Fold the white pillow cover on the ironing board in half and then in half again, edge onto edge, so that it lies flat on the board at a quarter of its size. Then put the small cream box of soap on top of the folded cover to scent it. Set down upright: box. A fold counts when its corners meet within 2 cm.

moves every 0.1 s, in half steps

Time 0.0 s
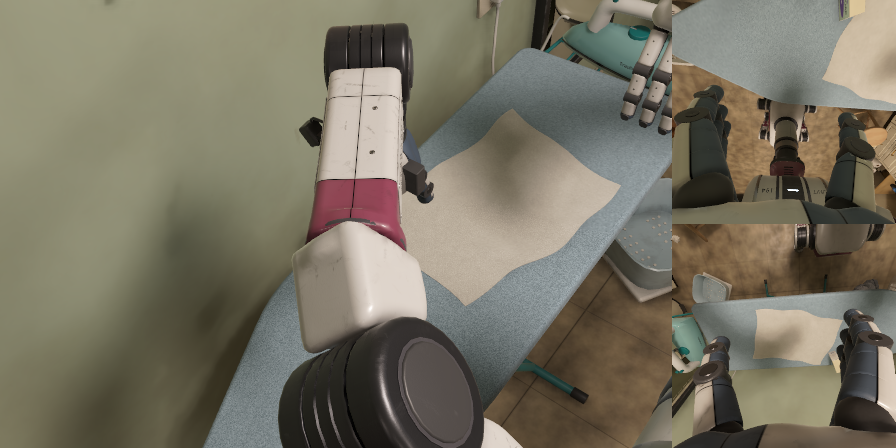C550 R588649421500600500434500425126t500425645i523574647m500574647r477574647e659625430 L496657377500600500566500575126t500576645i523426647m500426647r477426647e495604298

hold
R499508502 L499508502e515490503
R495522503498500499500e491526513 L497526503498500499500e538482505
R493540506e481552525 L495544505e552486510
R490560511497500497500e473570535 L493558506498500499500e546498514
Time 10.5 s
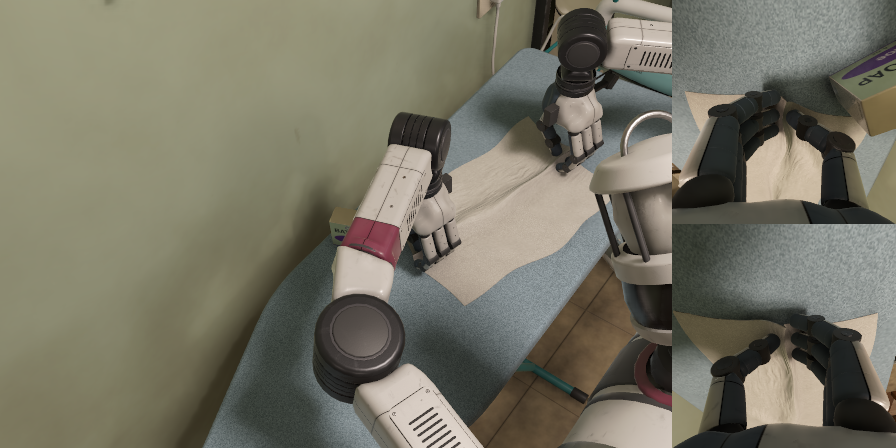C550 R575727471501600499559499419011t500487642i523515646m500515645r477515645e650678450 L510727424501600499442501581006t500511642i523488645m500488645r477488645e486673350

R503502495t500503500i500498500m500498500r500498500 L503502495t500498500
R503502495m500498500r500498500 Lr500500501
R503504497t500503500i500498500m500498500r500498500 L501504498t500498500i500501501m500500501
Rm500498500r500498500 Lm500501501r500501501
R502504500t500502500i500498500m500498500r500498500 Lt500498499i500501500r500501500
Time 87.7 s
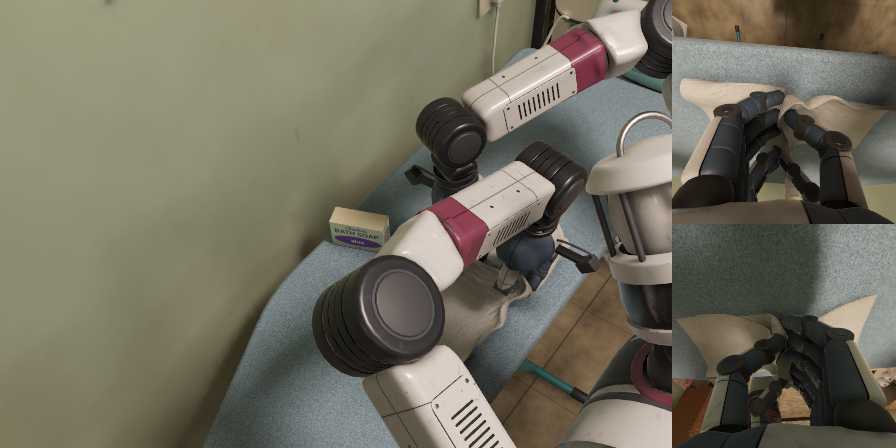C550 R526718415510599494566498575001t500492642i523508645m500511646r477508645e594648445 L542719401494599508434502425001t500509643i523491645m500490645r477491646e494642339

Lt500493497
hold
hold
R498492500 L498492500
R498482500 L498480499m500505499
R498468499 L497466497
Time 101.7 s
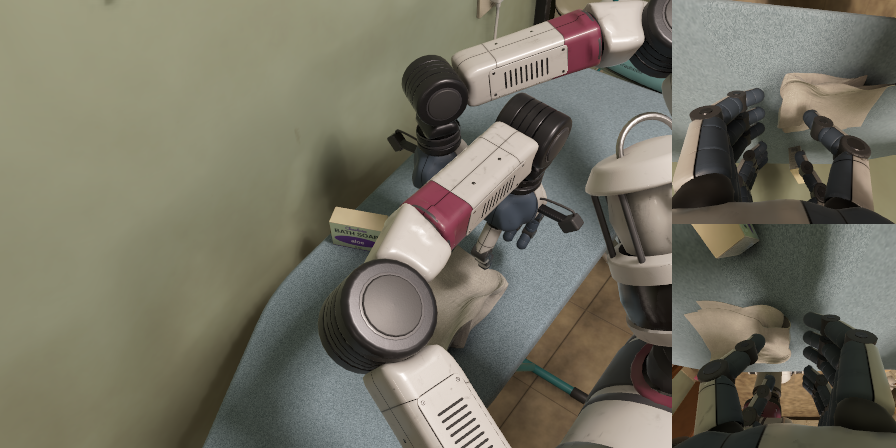C550 R519708424507599489566504575044t500468645i523530647m500530647r477530647e594647444 L536708409490599505434497425045t500532645i523469646m500470647r477469647e493650344

R498490499 Le495502497
L500496500
hold
hold
hold
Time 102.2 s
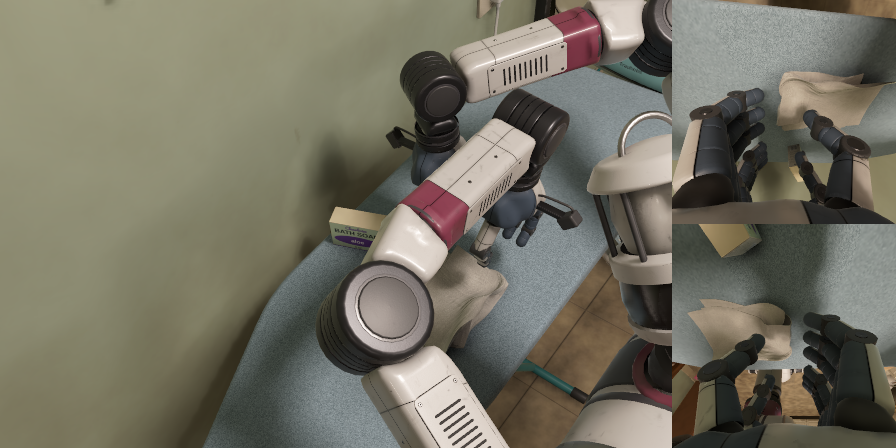C550 R519707423507599489566504575044t500468645i523530647m500530647r477530647e593646443 L536707409491599504434497425045t500532645i523469646m500470647r477469647e492650344

R500500500502500500500 L500500500
L496504493501500496500t500495500i500505500m500505500r500505500
L491508480500500490500
L483514465498500482500t500495500m500505500r500505500
L479518454496498476500t500498500i500500501m500501500r500501500e431532461
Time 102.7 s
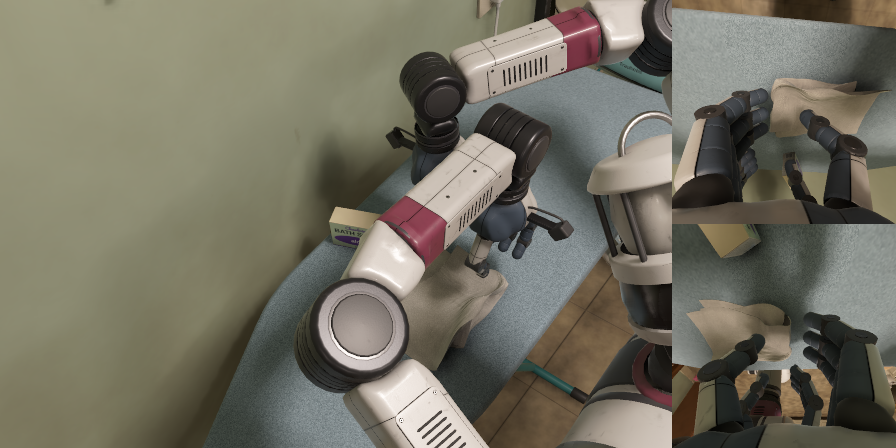C550 R519707424507599490566503575044t500468645i523530647m500530647r477531647e593646443 L534709404500600504434503425035t500528645i523474646m500475647r477474647e486651341

L475522446495498472500t500495499i500502500m500503500r500503500e423542453
L472524443495498468500t500498500i500501500m500501500r500501500e421548443
L473522447495498468500t500494498i500504499m500503499r500504499e429550443
L471522456495498472500t500500501i500502500m500501500r500501500
L473520465497500478500t500501500m500500501
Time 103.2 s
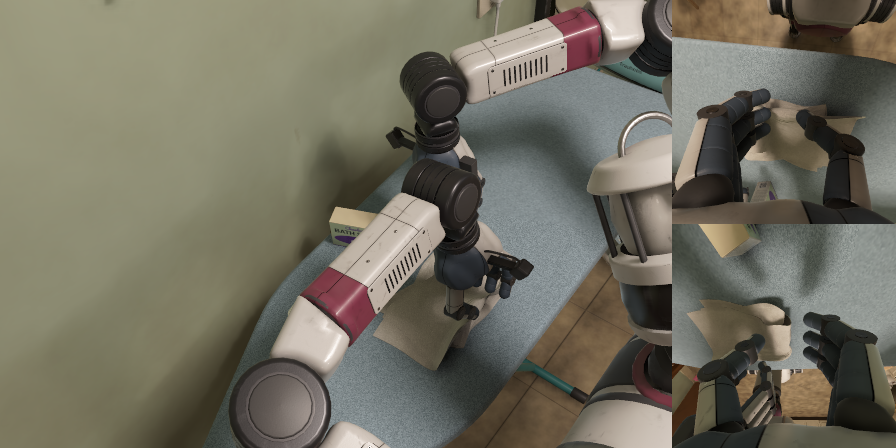C550 R519707423507599490566503575044t500468645i523530647m500530647r477531647e593646443 L527715391526597501438517423030t500524644i523476646m500477646r477477646e467663327

L480516476498500484500m500499500
L489508486498500490500t500501500
hold
hold
R500500500
hold
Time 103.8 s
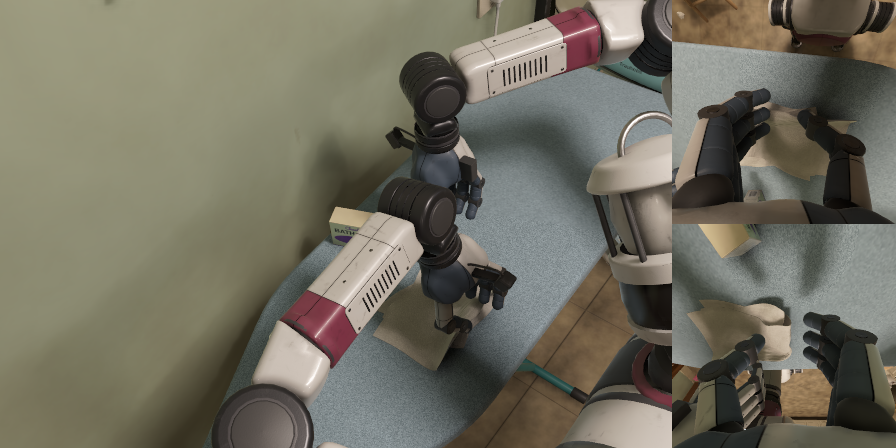C550 R519707423507599490566503575044t500468645i523530647m500530647r477531647e593646443 L525716388532595500439520423032t500525645i523476647m500476646r477476647e463668322

L498506500
L496514499
L496522499
L498526499
L500524500
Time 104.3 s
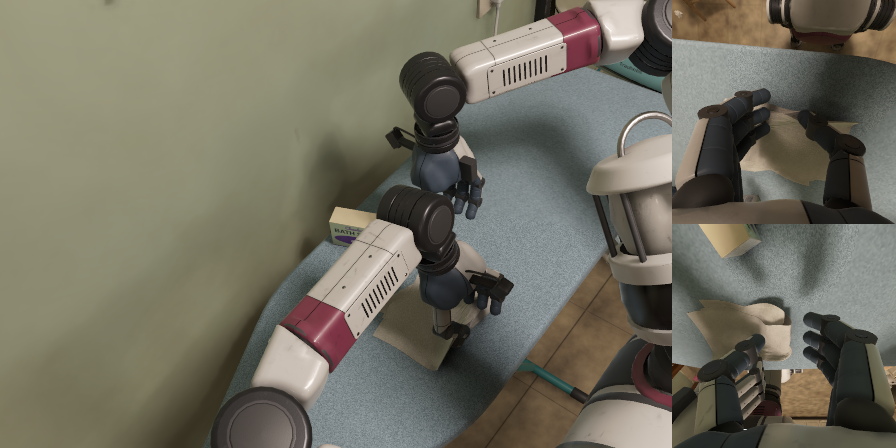C550 R519707423507599490566503575044t500468645i523530647m500530647r477531647e593646443 L524720388532595500439520423032t500525645i523476647m500476646r477476647e462669322

L500520500
L500514500e499512502
L500512500e498514500
Re499508504 L500508500
hold
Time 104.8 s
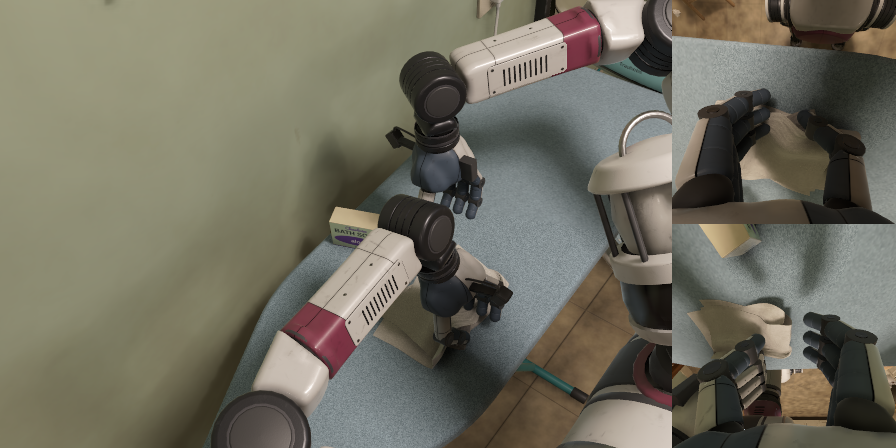C550 R519707423507599490566503575044t500468645i523530647m500530647r477531647e593646443 L524724388532595500439520423031t500525644i523476647m500476646r477476647e462672322

Lt500501501
hold
Lt500502501
hold
Lr500499500
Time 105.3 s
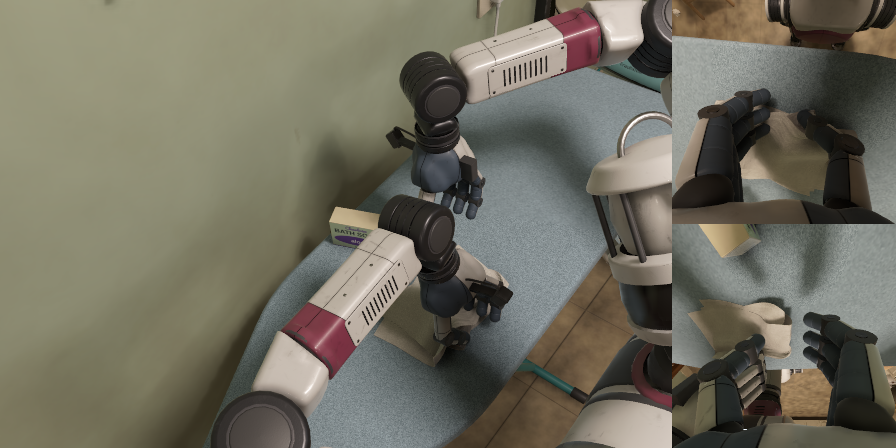C550 R519707423507599490566503575044t500468645i523530647m500530647r477531647e593647444 L524724388532595500439520423031t500525645i523476647m500476646r477476647e462672322

Lt500502500
L500502500
L500506500
L500506500
Lt500503501
hold
L500506500
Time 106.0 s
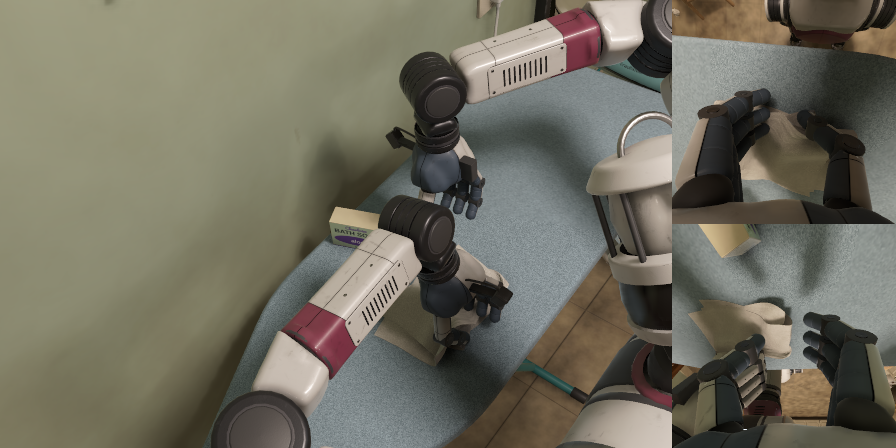C550 R519707423507599490566503575044t500468645i523530647m500530647r477531647e593647444 L524724388531595500439520423031t500525644i523476647m500476646r477476646e462672322

Lt500504501
L500504500
L500504502t500507501i500498500m500498500r500498500
L503504503498500500500
L503504503t500510501i500496500m500496500r500497500
L503504503497502503500
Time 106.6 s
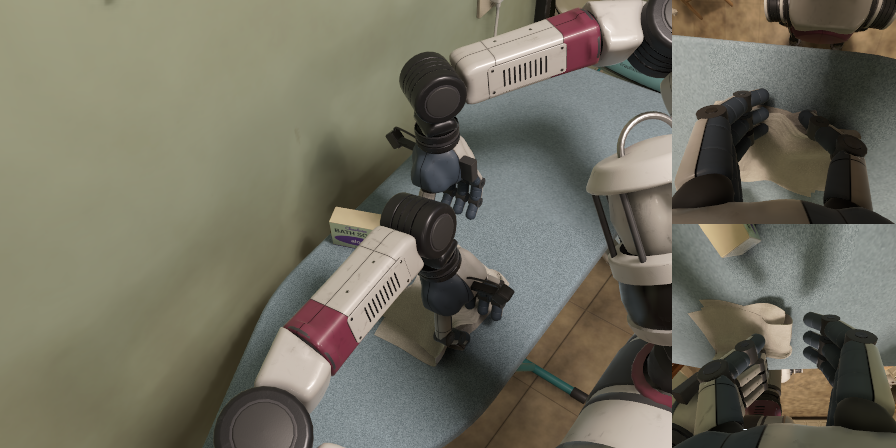C550 R519707423507599490566503575044t500468645i523530647m500530647r477531647e593647444 L525725388531595499439519423036t500527644i523474647m500474646r477474647e462672323

L503504503t500511501i500496500m500496500r500496500
L503504503499500502500t500510501
L503504503498500500500t500512501i500496500m500496500r500496500
L503504503498502500500r500497500
L503504505t500511501i500496500m500494501r500496500
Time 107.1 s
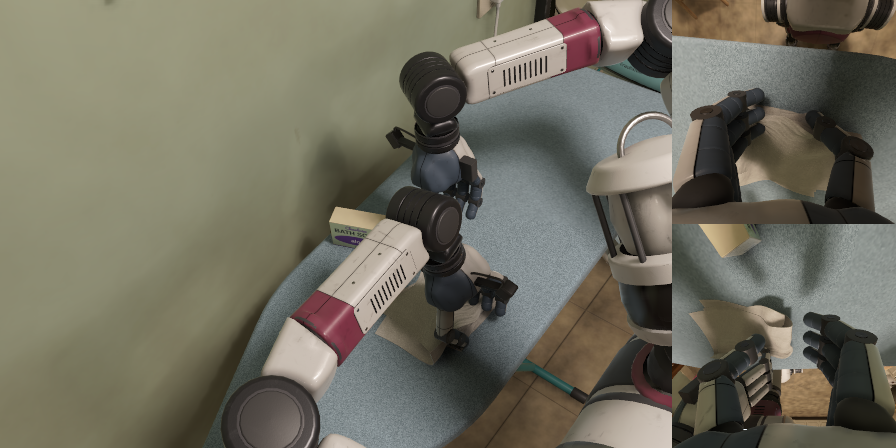C550 R519707423507599490566503575044t500468645i523530647m500530647r477531647e593647444 L525725389529596496438516423049t500536645i523469647m500469646r477470646e464671326

L503504503499500502500r500495500
L503506503t500510500i500496500m500493500r500493500
L503506503498500500500m500494500r500496500
Lt500507500
Lt500503500i500501500m500499500r500501500
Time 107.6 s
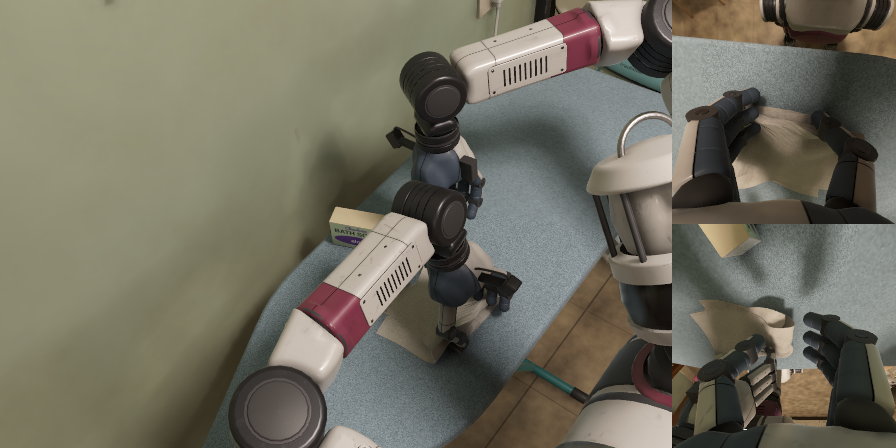C550 R519707423507599490566503575044t500468645i523530647m500530647r477531647e593647444 L526725390528596494438513423061t500542645i523465647m500463647r477464646e466670328

L500504500t500491499i500506499m500506499r500505499
Lt500482497i500510499m500511499r500509499
Lt500477495i500511498m500512498r500511498
Lt500484497i500509499m500509499r500509499
Lt500493500i500506500m500507500r500507500
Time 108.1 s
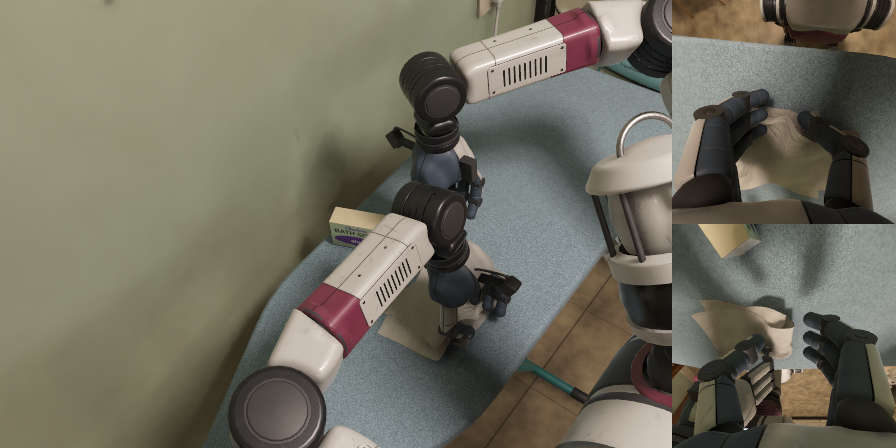C550 R519707423507599490566503575044t500468645i523530647m500530647r477531647e593647444 L526725390528596494438514423031t500523642i523476645m500474645r477474645e465671328

Lt500500502
Li500503501r500503501
hold
Lt500502501m500501501
hold
Lt500502501
L500500500
L500498500
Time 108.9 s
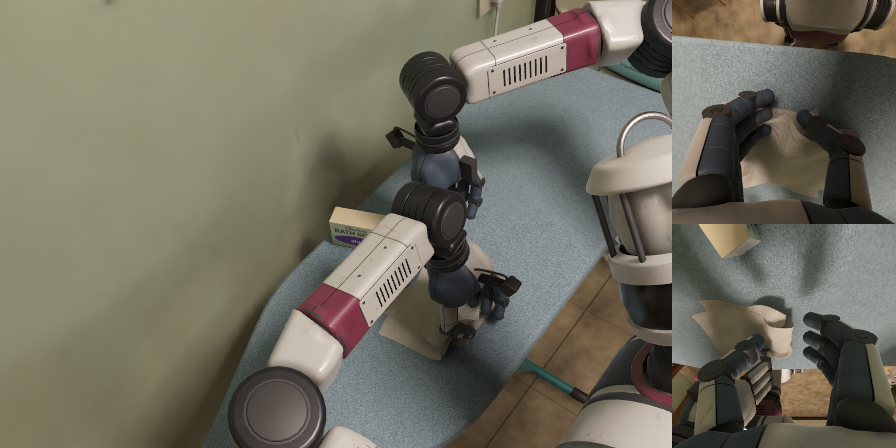C550 R519707423507599490566503575044t500468645i523530647m500530647r477531647e593647444 L526725390528596495438514423028t500524644i523480646m500479646r477478646e465671328

hold
L500498500
Lt500501500
L500498500
L498498500
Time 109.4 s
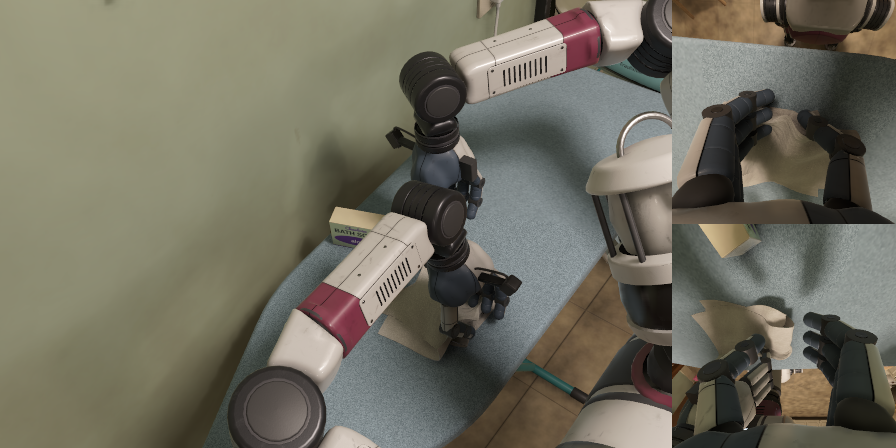C550 R519707423507599490566503575044t500468645i523530647m500530647r477531647e593647444 L526724390528596495438514423029t500525644i523480646m500479646r477479646e466670328

hold
hold
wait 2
L502504501503500497500i500499500m500499500
L502508501509498494500t500501500i500497500m500498500r500498500
L500508500i500495501m500496501r500497501
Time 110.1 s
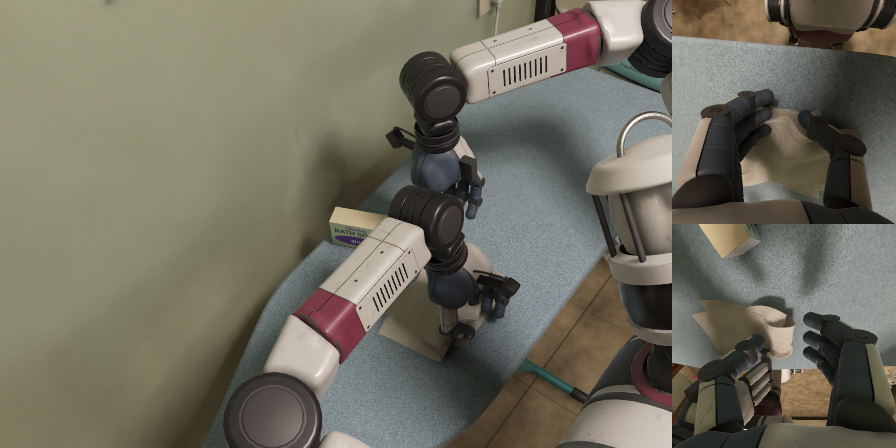C550 R519707423507599490566503575044t500468645i523530647m500530647r477531647e593647444 L526725390530595498439518423030t500526644i523479646m500478646r477478646e464671326

L500506500503500497500t500502501i500494501m500496501r500495501
L502508501500500500500t500504501i500495500m500496500
L502506501t500505501r500497500
L503506503498500500500t500507501i500496500m500496500r500496500
L501504504498502500500t500507501i500498500m500498500r500497500
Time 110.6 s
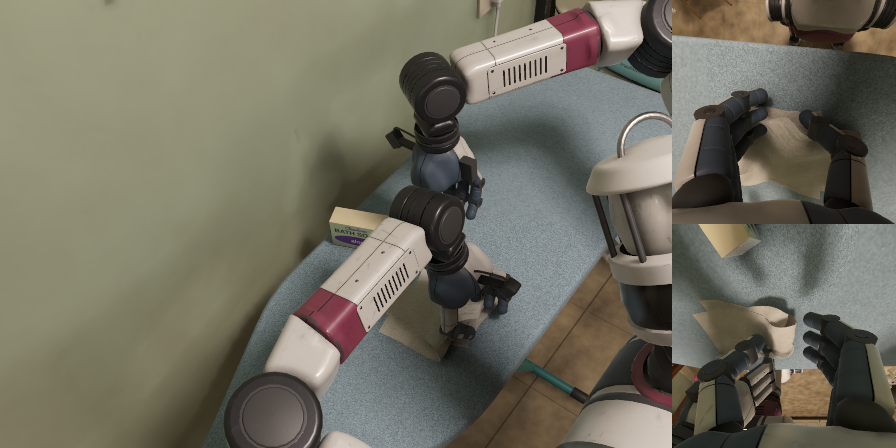C550 R519707423507599490566503575044t500468645i523530647m500530647r477531647e593647444 L527725391530595498439518423036t500527644i523473646m500473647r477473647e465671326

L500504502499502502500t500510501i500496500m500496500r500495500
L500504500499500502500i500498500m500498500r500497500
L500504500497500503500t500513501i500496500m500495500r500495500
L500504502t500511501m500497500r500497500
L502504501498502500500t500514501i500495500m500495500r500495500
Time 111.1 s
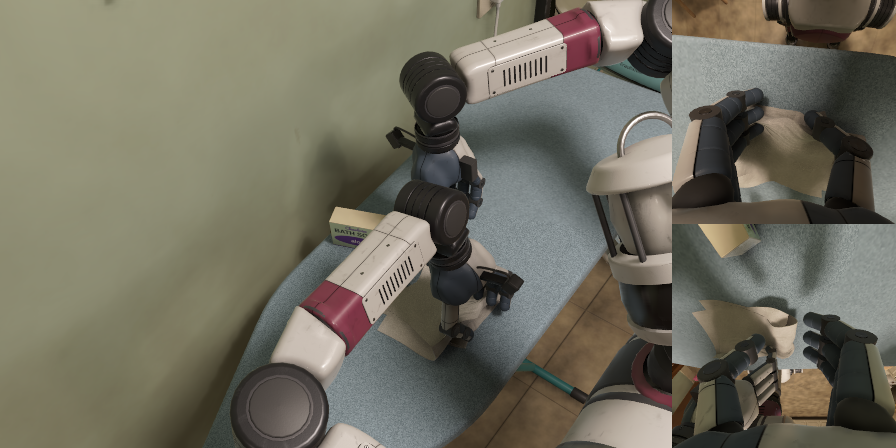C550 R519707423507599490566503575044t500468645i523530647m500530647r477531647e593647444 L527725391528596496438514423048t500534644i523468647m500468647r477468647e466670328

Li500497500m500497500
L500504500498500500500t500514501i500496500m500495500r500493500
Li500497500
L500504502499500502500t500513500i500496500m500496500r500492500
Lt500512499i500496500m500496500r500492500
